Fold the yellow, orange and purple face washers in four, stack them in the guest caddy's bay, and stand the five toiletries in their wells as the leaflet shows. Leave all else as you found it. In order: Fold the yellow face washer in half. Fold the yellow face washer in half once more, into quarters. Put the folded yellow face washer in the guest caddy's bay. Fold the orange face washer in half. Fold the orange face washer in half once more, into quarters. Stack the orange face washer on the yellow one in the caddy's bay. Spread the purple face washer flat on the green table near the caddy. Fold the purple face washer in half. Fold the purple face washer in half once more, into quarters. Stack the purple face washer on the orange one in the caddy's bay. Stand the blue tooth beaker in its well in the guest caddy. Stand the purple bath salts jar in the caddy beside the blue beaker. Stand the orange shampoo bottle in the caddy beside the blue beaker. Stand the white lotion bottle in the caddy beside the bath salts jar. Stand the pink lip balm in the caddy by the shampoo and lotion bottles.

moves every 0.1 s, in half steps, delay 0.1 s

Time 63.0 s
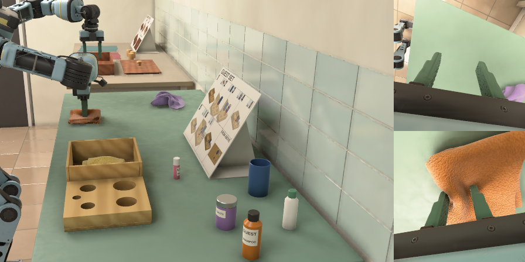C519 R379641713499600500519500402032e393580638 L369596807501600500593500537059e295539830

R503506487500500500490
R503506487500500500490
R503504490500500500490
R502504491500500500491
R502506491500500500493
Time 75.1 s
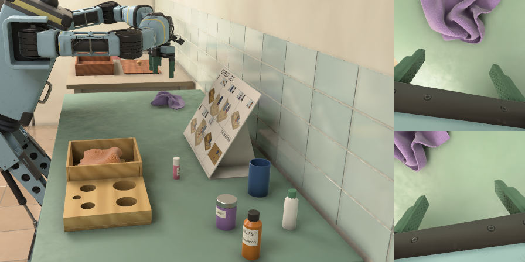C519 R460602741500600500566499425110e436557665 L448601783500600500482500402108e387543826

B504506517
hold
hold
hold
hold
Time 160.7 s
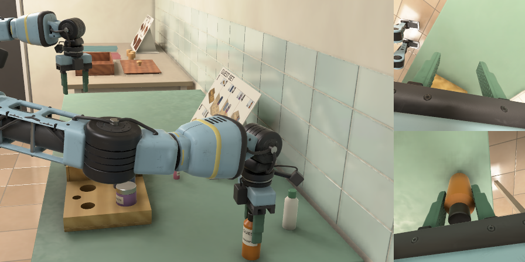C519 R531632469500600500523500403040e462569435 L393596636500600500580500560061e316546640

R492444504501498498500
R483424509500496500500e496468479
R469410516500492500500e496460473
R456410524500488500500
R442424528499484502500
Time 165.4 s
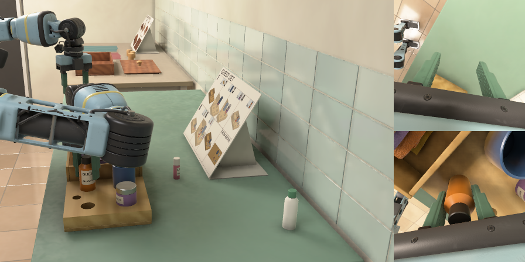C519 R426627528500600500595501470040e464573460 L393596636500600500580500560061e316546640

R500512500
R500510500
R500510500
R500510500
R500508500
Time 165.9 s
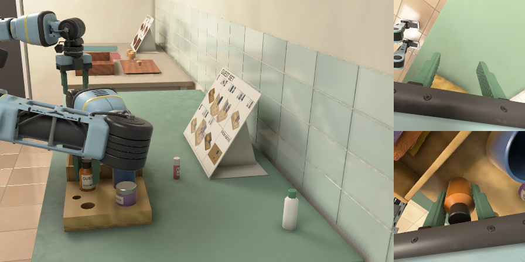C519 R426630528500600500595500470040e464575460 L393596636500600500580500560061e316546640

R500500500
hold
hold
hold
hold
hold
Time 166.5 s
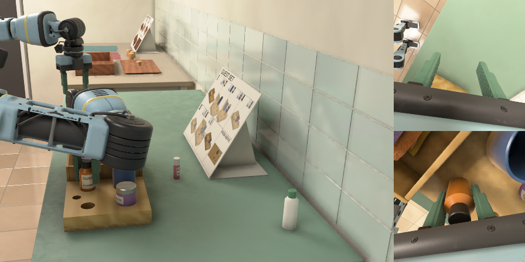C519 R426630528500600500595500470040e464575460 L393596636500600500580500560061e316546640

R500500500500500500510
hold
R500500500501498498506
hold
R500500500500500500504
R500498500
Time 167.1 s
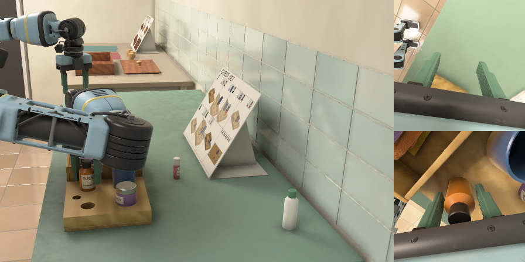C519 R426630528500600501596500471052e464575460 L393596636500600500580500560061e316546640

hold
R500490500
R500480500
R500460500
R500442500
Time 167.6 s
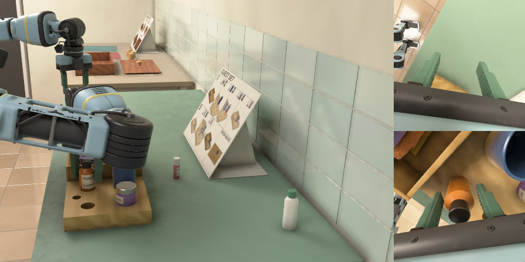C519 R426627528500600501596500471056e464574460 L393596636500600500580500560061e316546640

R513432503501504498500
R529432505501510498500
R557444509502520497500
R580460512505528494500
R594478516508532493500e502480471
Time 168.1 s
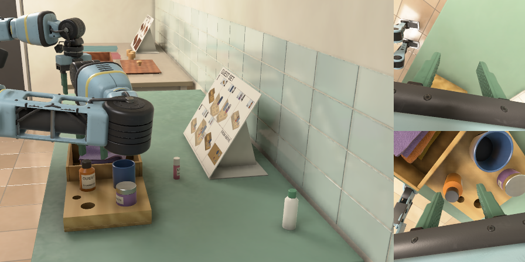C519 R433611529502600502593499463056e466565459 L393596636500600500580500560061e316546640

R603488518508534493500
R604496516507536491500
R606498515507536491500
R606500518507536491500
R607500516507536491500
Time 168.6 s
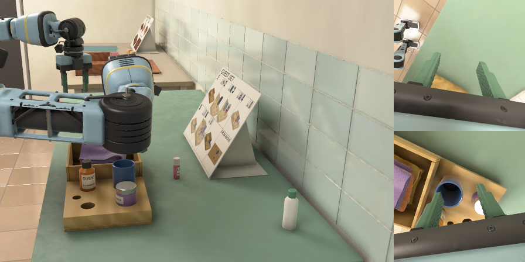C519 R461607532510599506576496435056e466563453 L393596636500600500580500560061e316546640

R606500518507536491500e501494508
R606498518507536491504e500494516
R604500516509536492500e499498520
R603506515510536490503e500498526
R600516515507534491500
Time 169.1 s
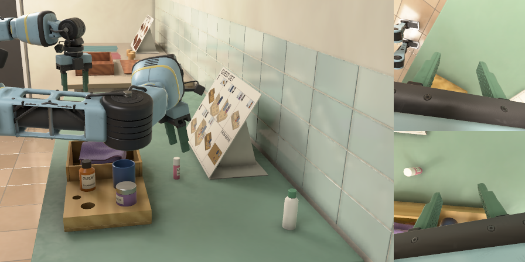C519 R490607536520598508549497413060e466562457 L393596636500600500580500560061e316545640

R590524515506530492500
R570524512506524492500
R547518509503516492500
R523510506501508496500
R506504502
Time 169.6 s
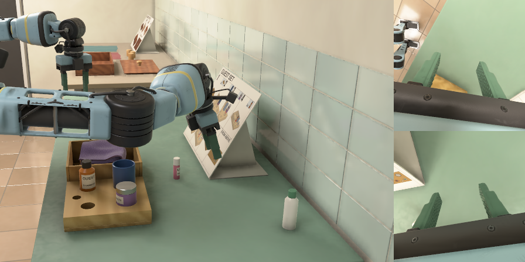C519 R512612539529596507525499403063e465564465 L393596636499600500580500560061e316546640

hold
hold
hold
B506498493
B519495479
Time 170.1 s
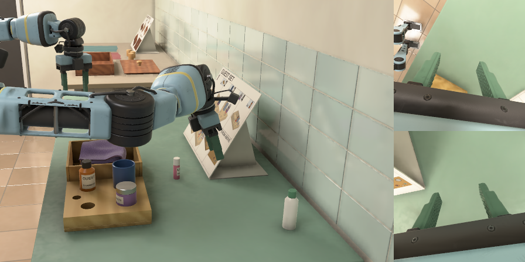C519 R513612539529595506524499403063e465564465 L393596636500600500580500560061e316546640

B534490462
B546486449
B552484442
R503502500502500501500 B551484442
R498498499 B546485448
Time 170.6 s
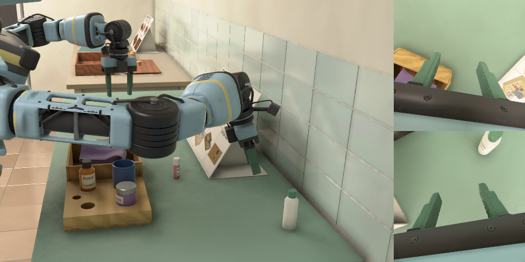C519 R539613515530595501507499400063e478564452 L438596630499600500589501545061e356546647

B536488459
B522493475
hold
hold
hold
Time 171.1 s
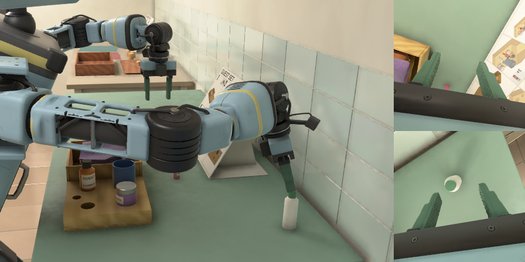C519 R554613497529596499496500400063e487564439 L465596623499600500593501536061e392546648

hold
hold
hold
hold
hold
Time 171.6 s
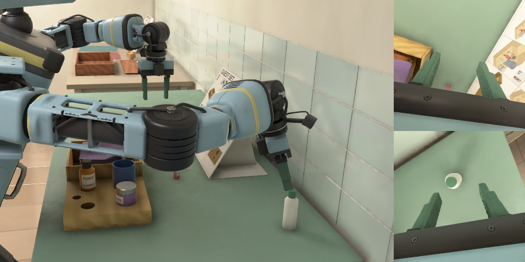C519 R553613497530595499497500400063e487564439 L464596623499600500593500536061e391546648

hold
hold
R507514508
R510528516
R515546517
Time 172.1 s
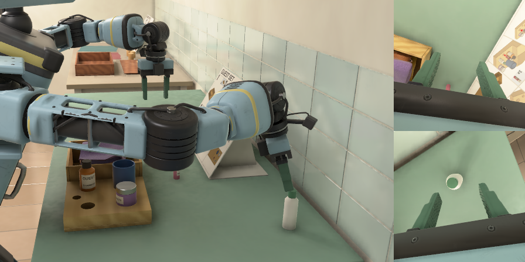C519 R554615499530595499497500400063e487564440 L463596623500600500593500536061e391546648

R521558512
R523564506
R520562503
R516550500
R511536499
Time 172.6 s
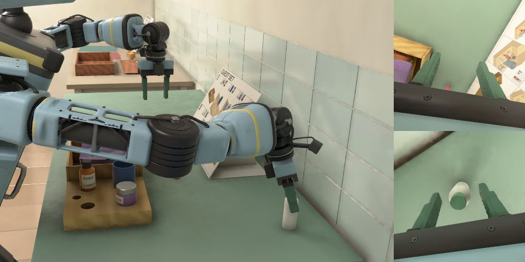C519 R559630501529596499497500400063e487571448 L463596623500600500593500536061e391546648

R506518499
hold
R500500500
R500500500
R500500500500500500462
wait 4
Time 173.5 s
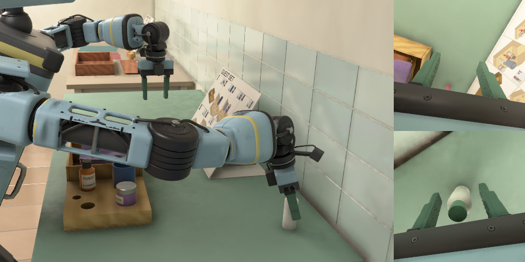C519 R560634501530595499497500400063e487574450 L463596623500600500593500536061e391546648

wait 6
R500500500500500500490
hold
hold
hold
hold
R500488500
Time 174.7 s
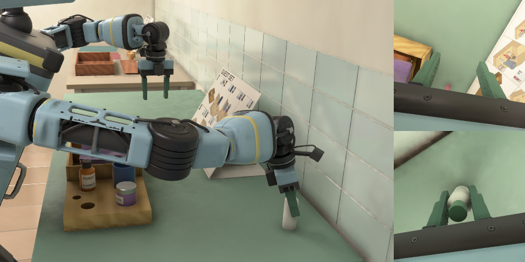C519 R560634501530595499497500400032e487574450 L463596623500600500593500536061e391546648

R497472500
R486456504e504474485
R470448512500498500500
R445454521500496500500
R422466528500494503500
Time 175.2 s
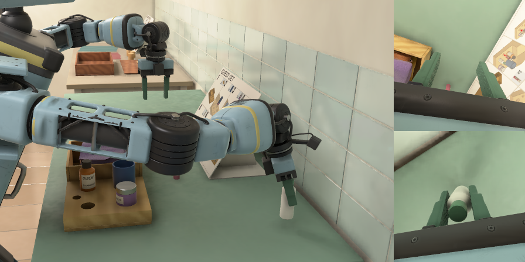C519 R557625502530595499497500400032e487569447 L464596623500600500593500536061e391545648

R411472532500492503500
R406476535500492500500
R402478537500492500500e500492487
R402478537500492503500
R402478537500492503500
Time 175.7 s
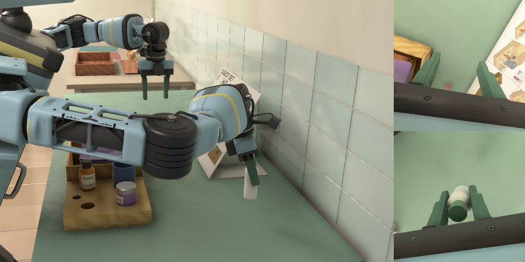C519 R533617511530595501504500400032e487568439 L463596623499600500593501536061e391546648

R402478537499492502500
R402478537500492500500
R401478539500494500500e504492524
R401478539499492502500e505490532
R399478537499492502500e505492539
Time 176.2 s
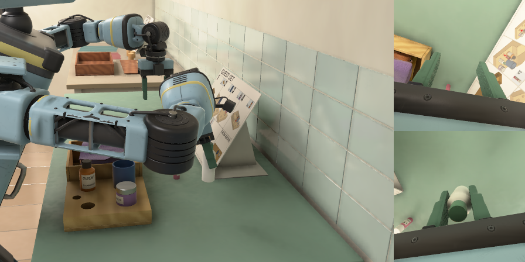C519 R506611521530595503511500401032e487566443 L463596623500600500593500536061e391546648

R402478537502492501500
R402478537502492501500e502478552
R402478537499492502500e502458558
R403476535499492502500e498444567
R407478534499494502500e495456565
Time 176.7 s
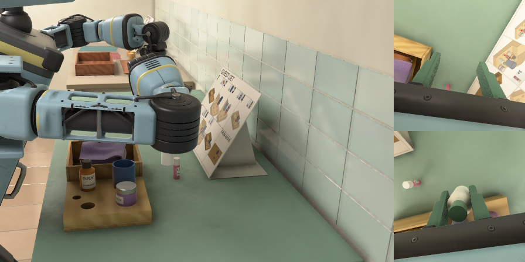C519 R479605532529595506519500402032e488561456 L464596623499600500593500536061e391545648

R414480531500494500500e490458564
R435486525500494500500e490456548
R458490515e491472534
R479494507e497490513
hold
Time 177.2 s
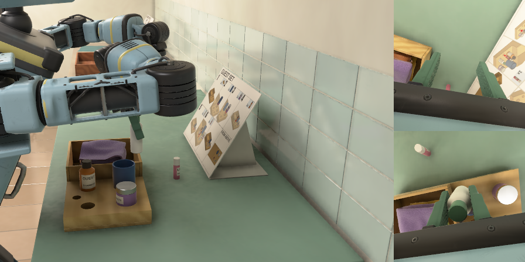C519 R459600539529595507524500403032e486549471 L463596623500600500593500536061e391546648

hold
hold
B499500499
B492500493
B479501482
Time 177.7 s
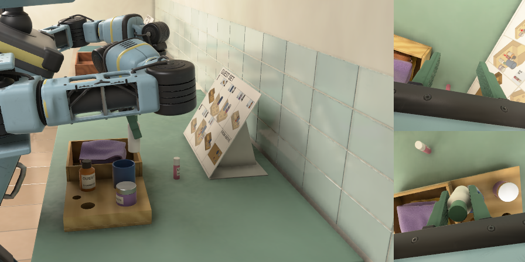C519 R459600539529596507523500403032e486549471 L464596623499600500593501536061e391546648

B464501469
B452502458
B444502452
B442503450
B446503453
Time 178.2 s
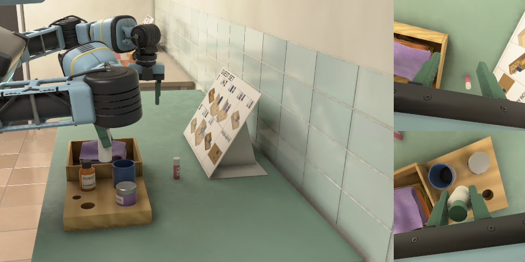C519 R439600519529596503509500400032e461549451 L456596601499600500598501522061e389546638

B453502458
B464501468
B477501480
B491500492
hold
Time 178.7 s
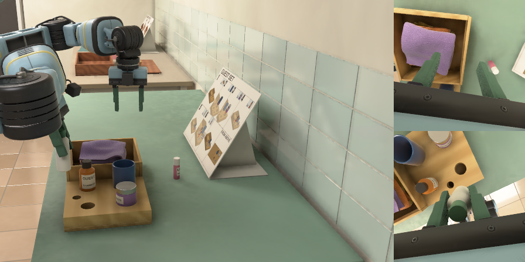C519 R420600504530595499497500400032e430549432 L447595583500600500600500510061e385546627

hold
hold
hold
hold
hold
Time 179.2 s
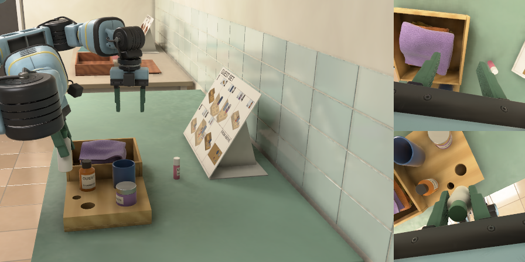C519 R421600505530596499497500400032e430549432 L448596584500600500599500510061e385546627

hold
hold
hold
R513502500
R530508498
